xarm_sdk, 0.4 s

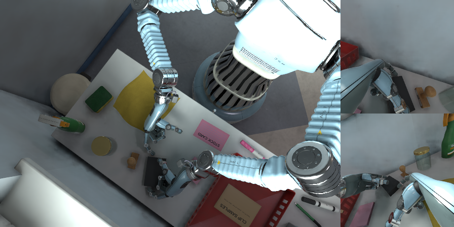R 542 -114 776, 12 86 -50, 93 -27 -25, 73, tips 16 23 127, 17 157 127, 7 69 82, -9 63 71, -21 60 63. L 669 -70 779, 0 -81 -58, -90 -25 35, 68, tips 16 -25 127, 16 -150 129, 7 -69 82, -9 -63 72, -21 -60 63. Camera 550 -77 1672, -12 -9 -99, -57 82 -1
right.set_servo_cartesian([541.8, -113.8, 775.9, -153.5, -55.9, 51.1])
right.set_gripper_position(578)
right.move_thumb(16.1, 23.0, 126.6)
right.move_index(17.4, 157.0, 126.7)
right.move_middle(7.2, 68.8, 81.8)
right.move_ring(-9.5, 62.9, 71.4)
right.move_little(-20.6, 60.5, 63.2)
left.set_servo_cartesian([669.0, -69.7, 779.5, 149.0, -47.4, -50.7])
left.set_gripper_position(539)
left.move_thumb(16.5, -24.9, 126.7)
left.move_index(16.2, -150.5, 128.9)
left.move_middle(6.9, -69.1, 82.0)
left.move_ring(-9.1, -62.6, 71.9)
left.move_little(-20.7, -60.3, 63.1)

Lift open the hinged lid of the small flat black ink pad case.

right.set_servo_cartesian([522.5, -90.2, 766.3, -166.3, -53.7, 72.7])
right.set_gripper_position(571)
right.move_thumb(16.1, 22.8, 126.3)
right.move_index(16.4, 155.0, 127.7)
right.move_middle(7.3, 68.8, 81.7)
right.move_ring(-9.4, 63.3, 71.8)
right.move_little(-20.0, 61.1, 63.4)
left.set_servo_cartesian([646.7, -27.4, 765.0, 164.7, -53.3, -71.1])
left.set_gripper_position(557)
left.move_thumb(16.2, -22.8, 125.8)
left.move_index(16.2, -155.5, 127.9)
left.move_middle(6.9, -69.1, 81.9)
left.move_ring(-9.2, -62.8, 71.5)
left.move_little(-20.2, -60.4, 63.4)
